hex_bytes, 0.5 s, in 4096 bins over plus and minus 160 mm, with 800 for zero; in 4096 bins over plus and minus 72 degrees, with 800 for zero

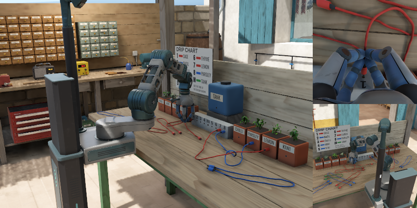R 157 575 1883, -1 100 0, 20 0 98, 4, tips 0 -11 159, 12 0 158, 0 12 159, -14 0 157. Base. Camera 1466, -1 24 97, 100 3 0

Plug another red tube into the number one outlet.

7CD8417FE800800800FFF800800800800800800800800800800800800800800800
